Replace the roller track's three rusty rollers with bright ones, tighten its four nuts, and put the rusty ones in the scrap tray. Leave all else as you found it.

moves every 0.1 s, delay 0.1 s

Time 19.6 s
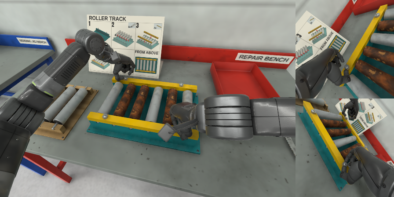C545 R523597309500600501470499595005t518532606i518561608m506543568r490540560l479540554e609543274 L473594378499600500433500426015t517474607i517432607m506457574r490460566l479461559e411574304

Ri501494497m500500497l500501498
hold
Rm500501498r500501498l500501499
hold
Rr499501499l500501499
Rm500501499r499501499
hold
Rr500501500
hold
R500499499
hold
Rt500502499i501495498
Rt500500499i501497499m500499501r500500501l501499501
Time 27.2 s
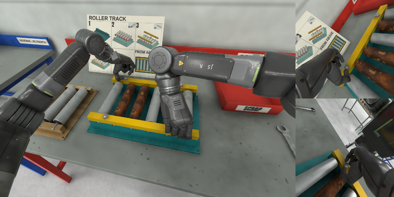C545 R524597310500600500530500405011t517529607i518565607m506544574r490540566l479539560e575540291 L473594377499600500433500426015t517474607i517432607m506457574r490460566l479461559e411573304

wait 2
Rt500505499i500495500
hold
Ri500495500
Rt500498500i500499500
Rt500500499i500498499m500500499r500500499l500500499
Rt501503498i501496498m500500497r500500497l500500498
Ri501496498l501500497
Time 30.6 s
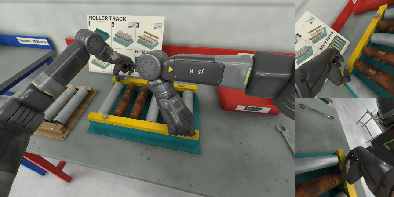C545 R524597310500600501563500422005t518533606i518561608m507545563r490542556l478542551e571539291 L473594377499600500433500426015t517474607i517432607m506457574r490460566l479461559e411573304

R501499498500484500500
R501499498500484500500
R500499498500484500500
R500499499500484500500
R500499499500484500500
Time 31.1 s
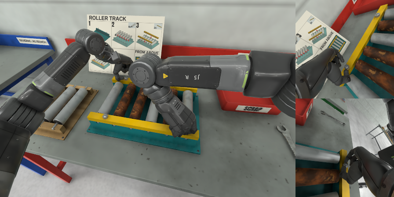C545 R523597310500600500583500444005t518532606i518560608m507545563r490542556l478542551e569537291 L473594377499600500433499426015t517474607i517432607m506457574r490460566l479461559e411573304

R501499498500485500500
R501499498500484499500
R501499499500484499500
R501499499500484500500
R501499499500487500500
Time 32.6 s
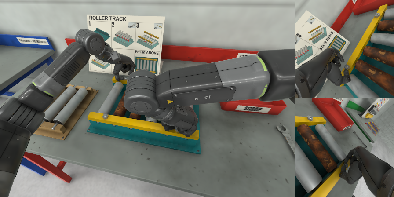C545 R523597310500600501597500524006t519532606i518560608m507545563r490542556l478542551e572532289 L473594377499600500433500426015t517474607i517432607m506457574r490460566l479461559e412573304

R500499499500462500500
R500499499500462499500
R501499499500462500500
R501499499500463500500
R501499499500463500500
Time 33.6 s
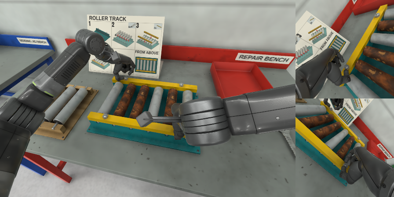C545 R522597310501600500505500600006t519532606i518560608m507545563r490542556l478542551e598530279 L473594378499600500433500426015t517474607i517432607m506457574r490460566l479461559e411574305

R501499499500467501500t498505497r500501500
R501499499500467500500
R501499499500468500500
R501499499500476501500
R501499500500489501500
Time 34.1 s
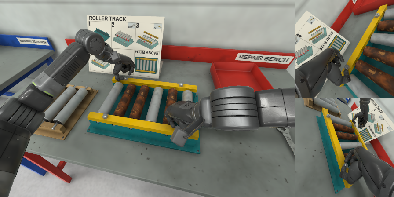C545 R522596309501600500444500583005t518532606i518560608m507545563r490543556l478542550e610533271 L473594378499600500433500426015t517474607i517432607m506457574r490460566l479461559e411574305

hold
hold
R500499499500500500500
hold
R500498500
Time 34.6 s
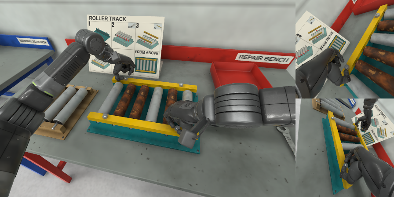C545 R522596309501600501439500579005t518532606i518560608m507545563r490543556l478542550e612534269 L473594378499600500433500426015t517474607i517432607m506457574r490460566l479461559e411574305

hold
hold
R500499499
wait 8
R500499500t501504498i501495498
hold
hold
hold
hold
hold
hold
hold
R500499499t500502499i500497499
Rt500501500i500499500
Rt500499500i500501500
Rt500498500i500502500
Rt500497500i500503500
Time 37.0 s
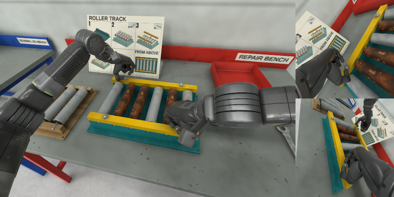C545 R521596309501600500439500579007t518531607i518560608m507545563r490543556l478542550e612534269 L473594378499600500433499426015t517474607i517432607m506457574r490460566l479461559e411574305

Rt500497500i500503500
Ri500503500m500500501r500500501l500500501
Ri499502500m500499505r500497503l500499503
Rt499500500m500499506r500498506l501497504
Rm500500506r500500504l500499504
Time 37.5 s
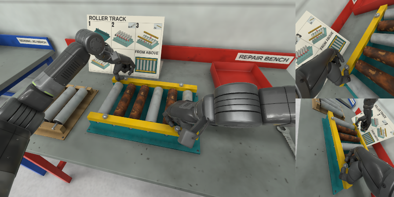C545 R521596309501600500439500579011t518528607i518565608m507544566r490541558l478541553e612534269 L473594378499600500433500426015t517474607i517432607m506457574r490460566l479461559e411574304

Rm500500506r500500503l500499502
Rm500500505r500500502l500500502
Rr500500502
Rr500500502l501500502
Rr500500502
Rm500500501r500500502l500500502
Rl500500502
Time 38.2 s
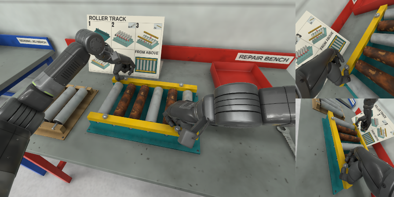C545 R521596309501600500439500579011t517528607i517565608m507544574r490541564l479539558e612534269 L473594378499600500433499426015t517474607i517432607m506457574r490460566l479461559e411574304

Rr500499501
Rr500499501
hold
R501499499500506500500
R501499499500518500500
R501499499500528500500
R501499499501532500500
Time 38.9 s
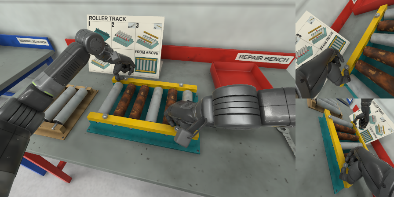C545 R522596309501600500448500586011t517528607i517565608m507544574r490540566l479539559e611534270 L473594378499600500433499426015t517474607i517432607m506457574r490460566l479461559e411574304

R501499499501532500500
R500499499500532500500
R500499499500532500500
R501499499500532500500
R501499500500532500500
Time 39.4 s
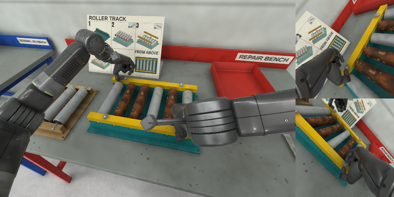C545 R522596309500600500504500600011t517528607i517565608m507544574r490540566l479539559e599532279 L473594378499600500433499426015t517474607i517432607m506457574r490460566l479461559e411574304

R501499499500532500500
R500499499500532500500
R500499499500532500500
R501499499500532500500
R501499498500532499500
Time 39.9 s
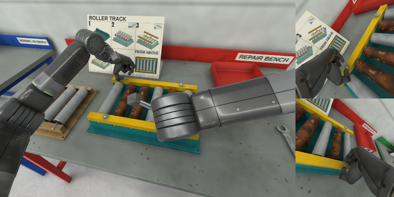C545 R522596309500600500558500582011t517528607i517565608m507544574r490540566l479539559e585531286 L473594378499600500433499426015t517474607i517432607m506457574r490460566l479461559e411574304

R501499498500531499500
R501499499500532500500
R501499500500532500500
R501500499500532500500
R501500499500531500500
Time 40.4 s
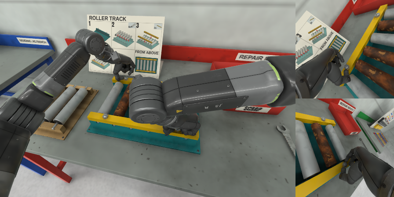C545 R522596310500600500593500536011t517528607i517565608m507544574r490540566l479539559e574534290 L473594378499600500433500426015t517474607i517432607m506457574r490460566l479461559e411574304

R501499499501532500500
R501498499501532500500
R500499499500532501500
R501499500500531501500
R501499500500531500500
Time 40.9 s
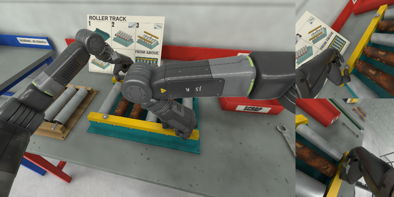C545 R523596310500600501598500479011t517528607i517565608m507544574r490540566l479539559e569535291 L473594377499600500433500426015t517474607i517432607m506457574r490460566l479461559e411573304

R501499499500532500500
R501499498500532500500
R501499499500531501500
R501499499500526501500
R501500499500514500500
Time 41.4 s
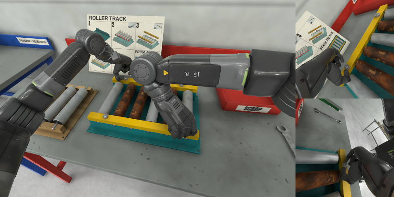C545 R523596310501600500574500433011t517528607i517565608m507544574r490540566l479539559e570537291 L473594377499600500433500426015t517474607i517432607m506457574r490460566l479461559e411573304

hold
R500499498
hold
hold
hold
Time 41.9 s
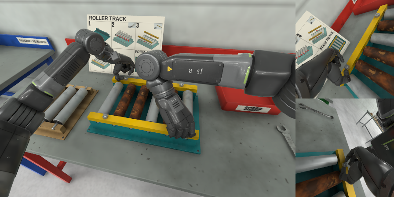C545 R523596310500600500561500421011t517528607i517565608m507544574r490540566l479539559e570538291 L473594377499600500433500426015t517474607i517432607m506457574r490460566l479461559e411574304

hold
Rt500505500i501494500
hold
Ri501494500
Rt500500499i500499499
Ri500497498m500500499r500500499
Rt501503498i501495497m500500497r500500497l500500497
Rl501500497
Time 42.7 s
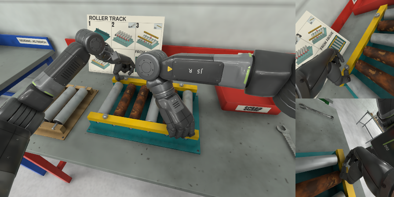C545 R523596310500600500561500421006t517531606i518561608m507544574r490540566l479539559e570538291 L473594377499600500433500426015t517474607i517432607m506457574r490460566l479461559e411574304

Rt500504498i501494497m500500497r500500497
Rm500500497r500500497l501501498
R501499499m500500497l500500498
Rm500500497r500500497l500500498
Rm500500497l500500498
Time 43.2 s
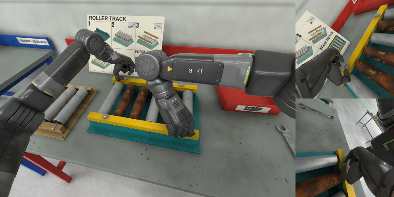C545 R523596310500600500561500421005t518532606i518560608m507544569r490540561l479540555e570538291 L473594377499600500433500426015t517474607i517432607m506457574r490460566l479461559e411574304

Rm500500497r500501497l500501498
hold
Rm500500497r500501498l500501498
hold
hold
Rm500501499r500501499l500501499
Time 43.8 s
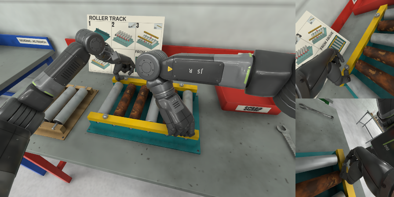C545 R523596310500600500561500421005t518532606i518560608m507544563r490541557l478541552e571538291 L473594377499600500433500426015t517474607i517432607m506457574r490460566l479461559e411574304

hold
hold
Rr499501499
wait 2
R501499499500493500500
R501499499500477500500
R501499499500464500500
R501499499500459500500
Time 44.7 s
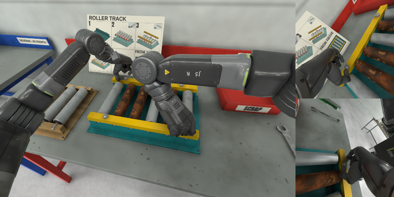C545 R523596310500600500576500435005t518532606i518560608m507545563r490542556l478542551e570537291 L473594377499600500433500426015t517474607i517432607m506457574r490460566l479461559e411574304

R501499499500459500500
R501499499500459500500
R501499499500459500500
R500499499500459500500
R500499499500459499500
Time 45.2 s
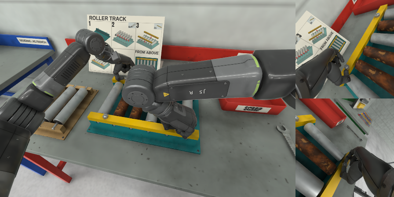C545 R523596310500600500600500498005t518532606i518560608m507545563r490542556l478542551e570533290 L473594378499600500433500426015t517474607i517432607m506457574r490460566l479461559e412574304

R500499499500459500500
R501499499500459500500
R501499499500459500500
R501499499500459500500
R500499499500459500500
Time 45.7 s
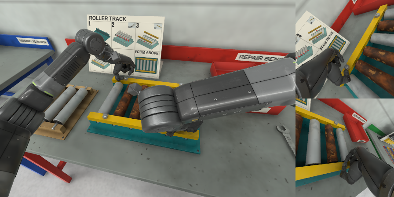C545 R522596309500600500570500572005t518533606i518561608m507545563r490542556l478542551e580529287 L473594378499600500433500426015t517474607i517432607m506457574r490460566l479461559e411574304

R500499499500460500500
R500499499500461500500
R500499499500463500500
R500499499500465500500
R501499499500465500500
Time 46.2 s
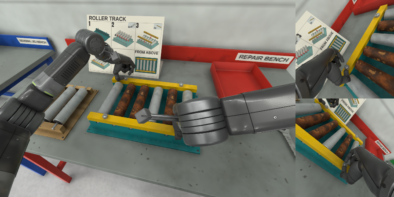C545 R522596309500600500507500600005t517533606i518561608m507545563r490542556l478542551e596530280 L473594378499600500433500426015t517474607i517432607m506457574r490460566l479461559e411574304

R501499499500466500500
R500499499500467500500
R500499498500468500500
R500499498501470500500
R500499499501480500500
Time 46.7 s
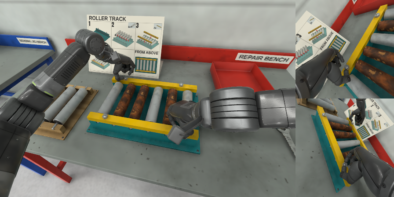C545 R522596309501600500449500586005t518533606i518561608m507545563r490542556l478542551e610534271 L473594378499600500433499426015t517474607i517432607m506457574r490460566l479461559e411574304

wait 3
R500499499500500500500
hold
R500498499
hold
R500497499
hold
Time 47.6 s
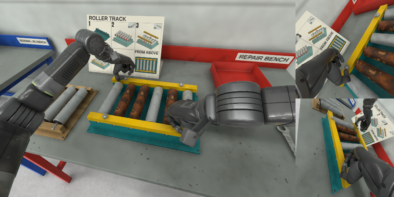C545 R522596309501600500439500579005t518533606i518560608m507545563r490542556l478542551e613535269 L473594378499600500433499426015t517474607i517432607m506457574r490460566l479461559e411574304

hold
R500497499
hold
hold
R500497499
hold
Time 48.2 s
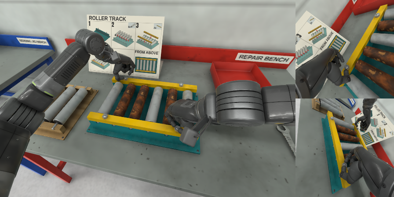C545 R522595309501600501439500579005t518532606i518560608m507545563r490542556l478542551e613534269 L473594378499600500433500426015t517474607i517432607m506457574r490460566l479461559e411574304

R500499499
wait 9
R500500499
hold
R500501499
hold
R500502499
hold
hold
R500499499t500502499i501497499
Rt500501500i500499500
Rt500499500i500501500
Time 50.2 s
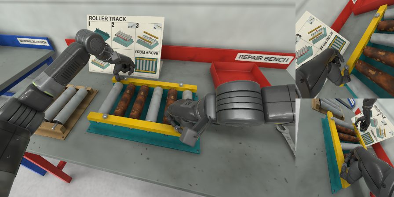C545 R522595309501600501439500579005t518532606i518560608m507545563r490542556l478542551e613535269 L473595378499600500433499426015t517474607i517432607m506457574r490460566l479461559e411574305

Rt500498500i500502500
Rt500497501i500503500
Rt499497500i499504500m500499504r500498502l500499501
Rm500498507r500498506l501498505
Rm500498507r500499505l500499504
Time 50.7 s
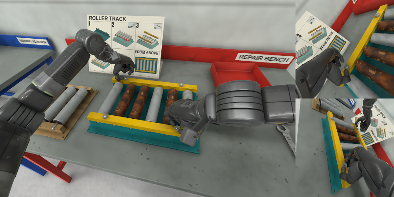C545 R522595309501600501439500579010t517529607i518564608m507544565r490541557l478541551e613535269 L473594378499600500433500426015t517474607i517432607m506457574r490460566l479461559e411574304

Rm500500506r500500503l501498504
Rm500501505r500500502l501498503
Rl501499503
Rr500500502
Rr500500502
Rr500500502l500500501
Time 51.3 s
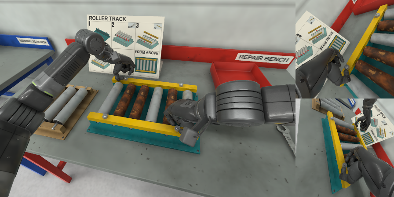C545 R522595309501600501439500579011t517528606i517565608m507544574r490540563l479539558e613535269 L473594378499600500433500426015t517474607i517432607m506457574r490460566l479461559e411574304

Rr500500502l500500501
Rl500500501
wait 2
R500499499500506500500
R501499499500518500500
R500499499501528500500
R500499499501532500500
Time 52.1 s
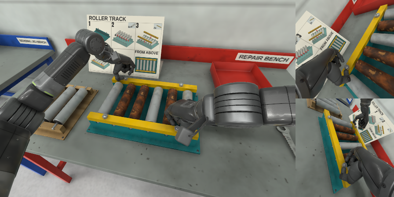C545 R522595309501600500448500586011t517528606i517565608m507544574r490540566l479539559e611534270 L473594378499600500433499426015t517474607i517432607m506457574r490460566l479461559e411574304

R500499498500532500500
R500499499500532500500
R500499499500532500500
R500499499500532500500
R500499499500532500500
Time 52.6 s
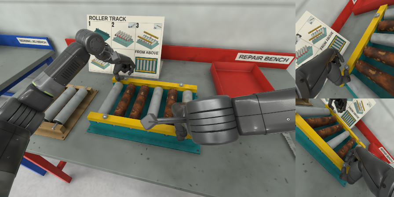C545 R522595309500600500503500600011t517528606i517565608m507544574r490540566l479539559e599532279 L473594378499600500433499426015t517474607i517432607m506457574r490460566l479461559e411574304

R500499499500532499500
R501499499500532499500
R501499499500532500500
R501499498501532500500
R501499498501532500500
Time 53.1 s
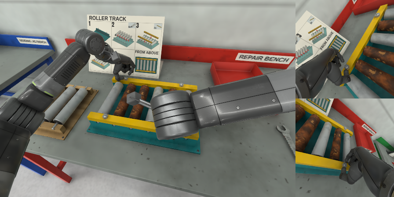C545 R522595309501600500558500582011t517528606i517565608m507544574r490540566l479539559e585531286 L473594378499600500433500426015t517474607i517432607m506457574r490460566l479461559e411574304

R500500499500532500500
R500500499500532500500
R501499499500531500500
R501499499500532500500
R501499499500532500500
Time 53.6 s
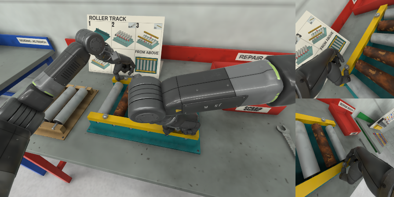C545 R522595310501600500593499536011t517528606i517565608m507544574r490540566l479539559e574534290 L473594378499600500433500426015t517474607i517432607m506457574r490460566l479461559e411574304

R501499499500531500500
R501499499500531500500
R501499499500532501500
R501499499500532501500
R501499499500532500500
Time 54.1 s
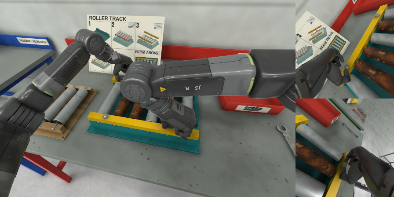C545 R523595310500600500598500479011t517528606i517565608m507544574r490540566l479539559e569534291 L473594377499600500433500426015t517474607i517432607m506457574r490460566l479461559e411574304

R501499499500531500500
R501499499501531500500
R501499499501532501500
R501499499500526501500
R502499499500514500500
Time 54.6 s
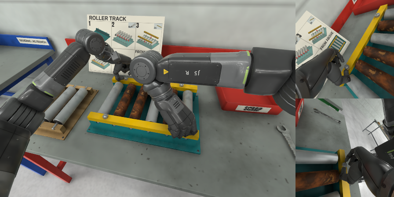C545 R523595310500600500570500429011t517528606i517565608m507544574r490540566l479539559e570536291 L473594377499600500433500426015t517474607i517432607m506457574r490460566l479461559e411573304

R501500499500504500500
hold
R500499499
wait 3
Rt501505500i501495500
hold
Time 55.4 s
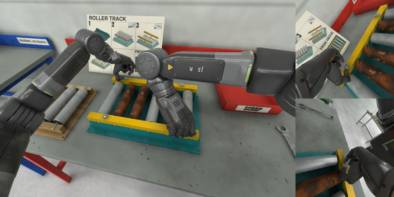C545 R523595310500600500561500421011t517528606i517565608m507544574r490540566l479539559e570537291 L473594377499600500433500426015t517474607i517432607m506457574r490460566l479461559e411573304

Rt500504500i500495500
Ri500499500
Rt500498499i500499499
Rt500500498i501496498m500500499r500500499l500501499
Rt500501499m500500497r500500497l501500497
Rl501500497
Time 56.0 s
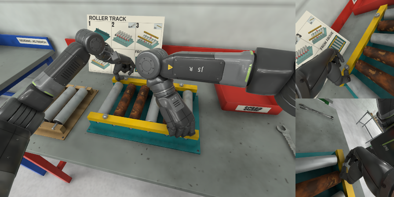C545 R523595310500600500561500421005t518532605i518561608m507544573r490540565l479539559e570537291 L473594377499600500433500426015t517474607i517432607m506457574r490460566l479461559e411574304

Rt500503499i501495498m500500497r500500497
Rt500503499i501494498m500500497r500500497l500500498
Rm500500497l500500498
R501499499m500500497r500501497l500501498
Rm500500497l500501498
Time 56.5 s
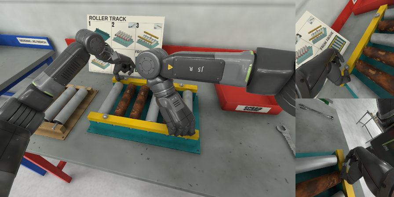C545 R523595310500600500561500421005t518533606i518560608m507544568r490540560l479539555e570537291 L473594378499600500433500426015t517474607i517432607m506457574r490460566l479461559e411574304

Rm500500497r500501497l500501498
hold
Rm500501498r500501498l500501498
hold
R501499498
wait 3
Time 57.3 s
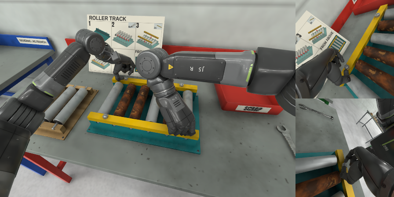C545 R523595309500600500561500421005t518532607i518560608m507545563r490543556l478542551e571536291 L473594377499600500433500426015t517474607i517432607m506457574r490460566l479461559e411573304

hold
Rt500504498m500500499r500501499l500501500
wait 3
R501500499500493500500
R501500499500479500500
R501499499500468500500
R500499499500464500500
R500499499500463500500
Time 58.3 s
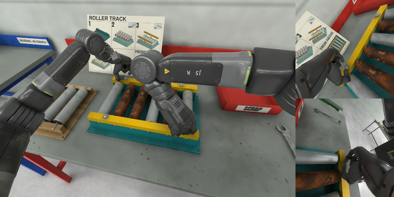C545 R523595310500600500579500439005t518532607i518560608m507545563r490543556l478542551e569536291 L473594377499600500433500426015t517474607i517432607m506457574r490460566l479461559e411573304

R500499499500463500500
R500499499500463499500
R500499500500463499500
R501499500500463500500
R501499499500463500500
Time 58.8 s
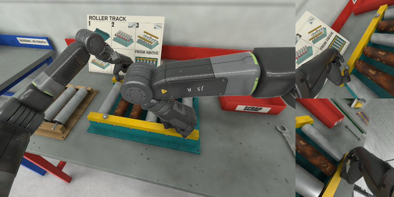C545 R523595310501600499600499500005t518532606i518560608m507545563r490543556l478542551e570532290 L473594377499600500433500426015t517474607i517432607m506457574r490460566l479461559e411574304

R501499499500463500500
R500499499500464500500
R500499499500464500500
R500499499500463500500
R500499499500464500500
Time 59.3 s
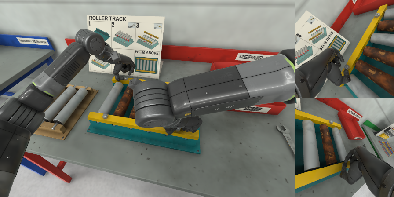C545 R522595310501600500578499563005t518532607i518560608m507545563r490543556l478542551e578528287 L473594378499600500433500426015t517474607i517432607m506457574r490460566l479461559e411574304

R500499499500464500500
R500499499500463500500
R501499499500463500500
R501499499500464500500
R501499499500465500500
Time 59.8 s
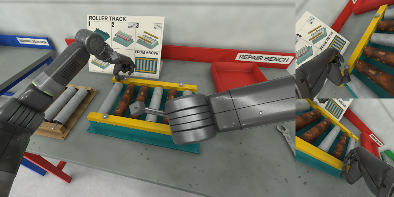C545 R522595309501600500529499596005t517532607i518560608m507545563r490543556l478542551e593528281 L473594378499600500433500426015t517474607i517432607m506457574r490460566l479461559e411574304

R501499499500467500500
R501499499500470500500
R501499499500482500500
hold
hold
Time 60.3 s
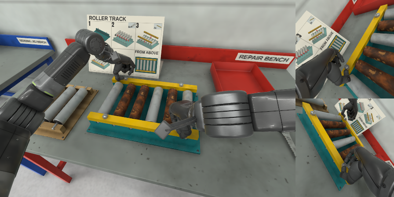C545 R522595309501600501470500595005t518532607i518560608m507545563r490543556l478542551e607532273 L473594378499600500433500426015t517474607i517432607m506457574r490460566l479461559e411574304

R500499499500500500500
hold
R500498499
hold
R500497499
hold
R500499499
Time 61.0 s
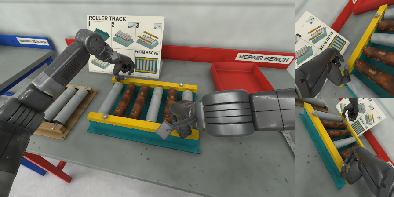C545 R522595309501600501470500595005t518532607i518560609m507545563r490543556l478542551e607532273 L473594378499600500433499426015t517474607i517432607m506457574r490460566l479461559e411574304

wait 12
R500500499
hold
hold
hold
Rt500502499i500497499
Rt500500501i500499500
Rt500499500i500501500
R501500499t500498500i500502500
Rt500497500i500503500
Rt500497500i500505500m500499504r500499502l500499501
